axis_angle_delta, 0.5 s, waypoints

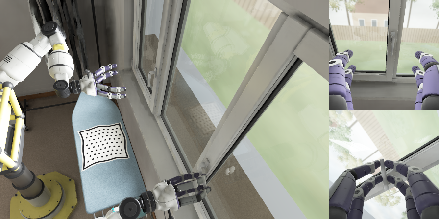R 1011 -597 1354, 100 6 1, -2 55 -83, 10, tips 28 -23 236, 29 12 232, -29 20 235, -29 -16 233. L 763 181 1315, 100 7 0, 7 -100 2, 202, tips 29 117 234, 29 -117 235, -29 -117 235, -29 117 234. Camera 617 -853 2259, 30 59 -75, 94 -30 14

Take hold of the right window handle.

right position: 0.4 1.8 -2.2; rotation: 0.99 0.09 0.08 16.1; gripper: 0.0; thumb: 0.1 3.1 -1.4; index: 0.0 -3.0 -1.7; middle: 0.0 -3.8 -1.8; ring: 0.0 3.3 -1.8
left position: 0.2 0.0 -0.1; rotation: 0.07 0.55 0.83 0.3; thumb: 0.0 0.0 0.0; index: 0.0 0.1 0.0; middle: 0.0 0.0 0.0; ring: 0.0 0.0 0.1
